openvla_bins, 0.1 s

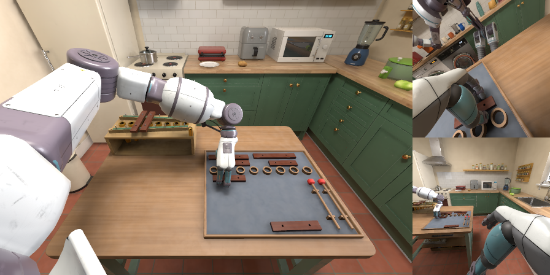R 585 326 -62, -47 47 75, 33 -69 64, 119, tips 21 -13 152, 30 130 154, 6 130 155. L 65 161 680, 0 79 61, 0 -61 79, 31, tips 21 -32 153, 34 -84 155, 9 -84 154. Base. Head 40 38. Camera 1371, 0 -79 -61

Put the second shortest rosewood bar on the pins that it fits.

128 128 128 128 128 128 255 128 128 128 128 128 128 128 128 128 128 128 128 128 128 128 55 128 126 128 128 130 128 128 130 128 128 128 128 128 128
